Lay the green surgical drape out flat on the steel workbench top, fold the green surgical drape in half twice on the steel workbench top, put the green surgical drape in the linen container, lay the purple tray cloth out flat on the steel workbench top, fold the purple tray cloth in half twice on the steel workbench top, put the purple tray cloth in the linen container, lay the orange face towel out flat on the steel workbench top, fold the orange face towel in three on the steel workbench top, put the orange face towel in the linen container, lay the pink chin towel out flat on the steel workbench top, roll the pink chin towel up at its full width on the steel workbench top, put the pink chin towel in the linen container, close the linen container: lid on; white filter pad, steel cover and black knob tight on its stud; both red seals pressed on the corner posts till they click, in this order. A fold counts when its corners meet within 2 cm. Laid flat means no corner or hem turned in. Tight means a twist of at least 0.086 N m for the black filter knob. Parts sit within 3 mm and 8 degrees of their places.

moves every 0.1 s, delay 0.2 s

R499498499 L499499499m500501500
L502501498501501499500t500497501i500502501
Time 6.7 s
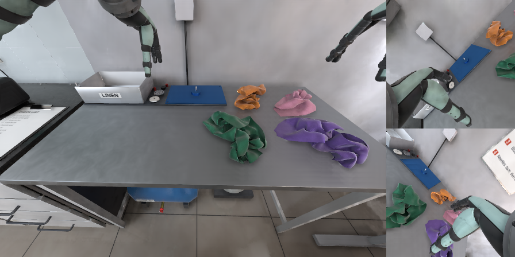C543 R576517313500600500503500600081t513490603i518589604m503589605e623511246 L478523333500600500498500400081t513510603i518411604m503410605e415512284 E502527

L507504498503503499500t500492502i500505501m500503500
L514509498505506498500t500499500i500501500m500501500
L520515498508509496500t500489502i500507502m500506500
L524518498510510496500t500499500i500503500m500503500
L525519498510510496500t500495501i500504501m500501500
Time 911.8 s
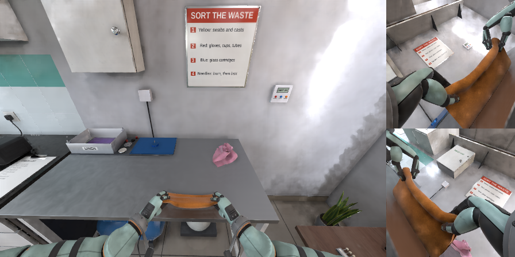C529 R524623328465566566469425559005t512528605i516545606m503545607e616600262 L476624327536567565468575442004t512471605i514454606m503455607e384591265 E501527

R501469524496501498500 L501469524496499502500
R501468528496501498500e498468527 L501467528496499502500e504468524
R502467533496501498500e497464528 L501465532496499502500
R502466537496501498500e495463527 L501466536496499503500
R501467538496501498500 L501468538496499503500
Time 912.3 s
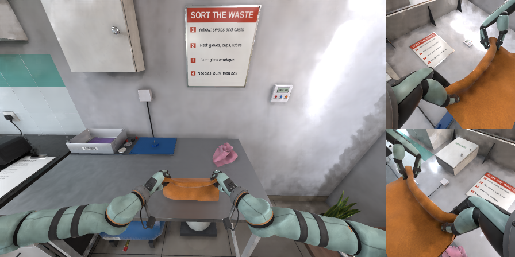C529 R524607341468573561467431565005t512528605i516545606m503545607e616587276 L476608340533572560465569436004t512471605i514455606m503455606e385578276 E501527

R502470539496501497500 L501470539496499502500
R502474539496501498500 L501473539496499502500
R502477540497501498500 L501477539497499502500
R502479541497501498500e483471519 L501479541497499502500e519475519
R502482543497501498500e480471519 L501482543497499502500e522474519
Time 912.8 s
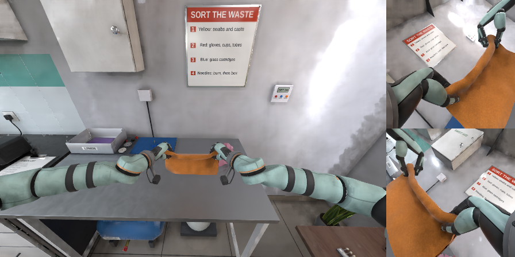C529 R524592363472578555465438570005t512527606i516544606m503545606e611568288 L477592361529579555463562430004t512471605i514455606m503456606e391561287 E501527

R503485543497500498500e478475518 L501484542497499502500e525477518
R502489534498500499500e480482514 L500488533e521483514
R502492522499501499500 L500492522499500501500e516489510
R501496509 L499496509e510495506
hold
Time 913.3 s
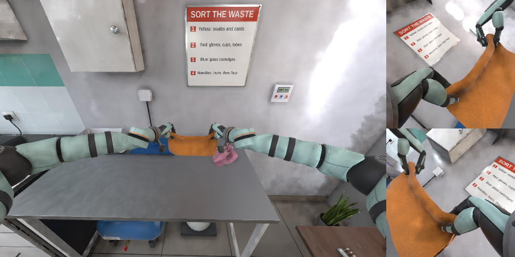C529 R525583385474582551464443574005t512527606i516544606m503545606e601554297 L477584383527582550462557427004t512472605i514455606m503456606e402548296 E501527

R501499498 L499499498
hold
hold
hold
hold
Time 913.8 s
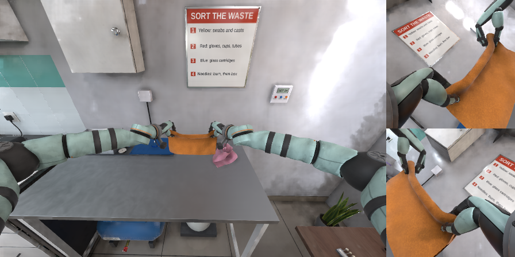C529 R525583388475583551464444574005t512527606i516544606m503545606e599553298 L477584387526583550462556427004t512472605i514455606m503456606e404547298 E501527

hold
R501498498
hold
hold
hold
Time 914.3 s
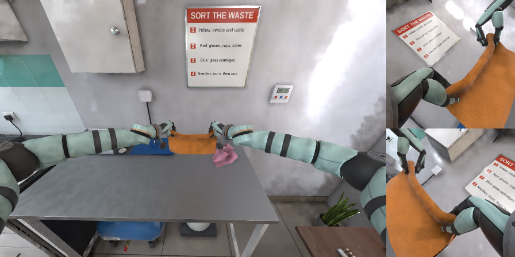C529 R525583388475583551464444574005t512527606i516544606m503545606e599553298 L477584387526583550462556427004t512472605i514455606m503456606e404547298 E501527

hold
hold
hold
hold
hold
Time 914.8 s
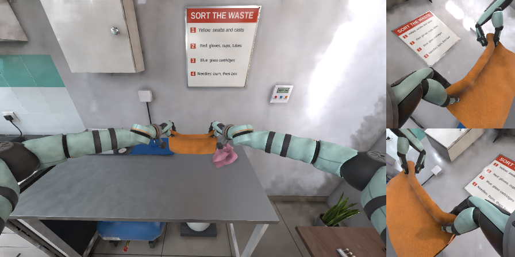C529 R525583388475583551464444574005t512527606i516544606m504545606e599553298 L477584387526583550462556427004t512472605i514455606m503456606e404547298 E501527

hold
hold
hold
hold
hold
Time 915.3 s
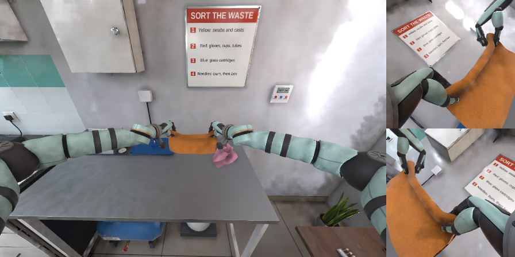C529 R525583388475583551464444574005t512527606i516544606m504545606e599553298 L477584387526583550462556427004t512472605i514455606m503456606e404547298 E501527

hold
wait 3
B500501500
B501505500
B502511500
B503517500
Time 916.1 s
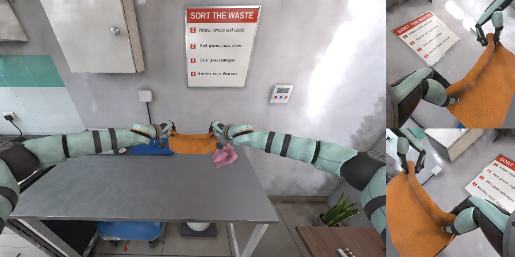C529 R525583388475583551464443574005t512527606i516544606m504545606e598553298 L477584387526583550462556427004t512472605i514455606m503456606e403547298 E501527

B504523500
B504529500
L496499499 B505535500
B507541500
B508546499
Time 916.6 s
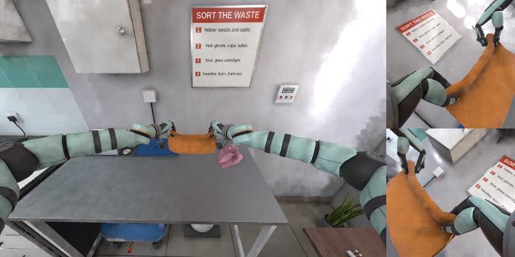C529 R525584388475583551464444574005t512527606i516544606m504545606e598553298 L477584387526583550462556427004t512472605i514455606m503456606e403547298 E501527

B508551499
B508555500
B509559500
B510562500
B510565500
